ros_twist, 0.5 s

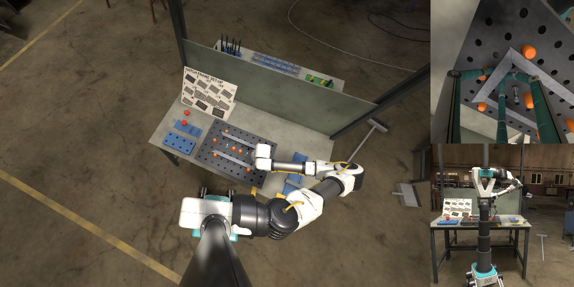R 372 -231 894, 11 -4 -99, 25 97 -1, 13, tips 0 -28 198, 1 3 198, -7 3 197. Base. Camera 29 -4 2041, 36 4 -93, 11 -99 -1

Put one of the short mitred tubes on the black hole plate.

twist: {linear: {x: -0.001, y: -0.001, z: -0.024}, angular: {x: 0.00, y: 0.00, z: 0.00}}
gripper: {position: 0.041}
thumb: {thumb_x: 0.000, thumb_y: 0.000, thumb_z: 0.000}
index: {index_x: 0.000, index_y: 0.000, index_z: 0.000}
middle: {middle_x: 0.000, middle_y: 0.000, middle_z: 0.000}
cmd_vel: {linear: {x: 0.000, y: 0.000}, angular: {z: 0.000}}
